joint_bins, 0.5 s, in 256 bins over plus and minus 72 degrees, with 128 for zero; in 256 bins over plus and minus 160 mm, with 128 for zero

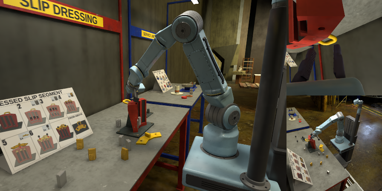R joints -50 26 -59 120 10 14 16, 563 -34 216, 54 -32 -78, 52 86 1, 40. Torso joints 480. Base. Camera 66 818 440, 41 -88 -22, -91 -42 0

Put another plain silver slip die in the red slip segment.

134 166 126 82 108 172 177 142 127 128 128 128
